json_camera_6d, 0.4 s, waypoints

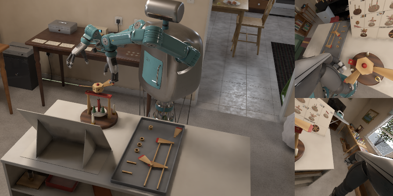R -431 -213 2060, -6 85 53, -83 25 -50, 96, tips 15 -12 123, 21 106 124, 4 106 125. L -222 -117 1863, -35 57 75, -57 -76 30, 45, tips 15 -17 125, 21 -77 126, 4 -77 126. Base. Camera 1157, 6 -85 -53
{"right": {"position": [-0.431, -0.213, 2.060], "rotation": [0.557, 0.463, -0.690, -0.829, 0.254, -0.498], "gripper": 0.096, "thumb": [0.015, -0.012, 0.123], "index": [0.021, 0.106, 0.124], "middle": [0.004, 0.106, 0.125]}, "left": {"position": [-0.222, -0.117, 1.863], "rotation": [-0.739, 0.321, -0.592, -0.574, -0.760, 0.305], "gripper": 0.045, "thumb": [0.015, -0.017, 0.125], "index": [0.021, -0.077, 0.126], "middle": [0.004, -0.077, 0.126]}, "base": [0.000, 0.000, 0.000]}

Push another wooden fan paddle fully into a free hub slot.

{"right": {"position": [-0.432, -0.213, 2.060], "rotation": [0.556, 0.464, -0.689, -0.829, 0.255, -0.498], "gripper": 0.096, "thumb": [0.015, -0.012, 0.123], "index": [0.021, 0.106, 0.124], "middle": [0.004, 0.106, 0.125]}, "left": {"position": [-0.217, -0.124, 1.850], "rotation": [-0.866, 0.210, -0.453, -0.420, -0.797, 0.435], "gripper": 0.045, "thumb": [0.015, -0.017, 0.125], "index": [0.021, -0.077, 0.126], "middle": [0.004, -0.077, 0.125]}, "base": [0.000, 0.000, 0.000]}
